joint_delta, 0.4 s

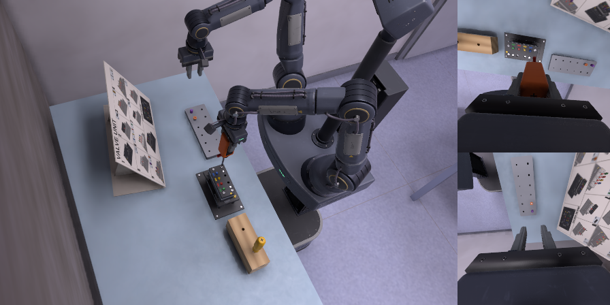R joints 22 4 14 101 -22 73 -91, 383 -337 297, 0 0 -100, 100 -1 0, 29. L joints -64 35 -30 92 0 68 39, 385 -40 284, 1 -1 -100, 5 -100 1, 42. Torso joints 596. Base. Camera 773 490 1349, -30 -40 -86, -90 42 12

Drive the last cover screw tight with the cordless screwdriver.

R500500500500500499500500 L498492499490497518501490 B500500500
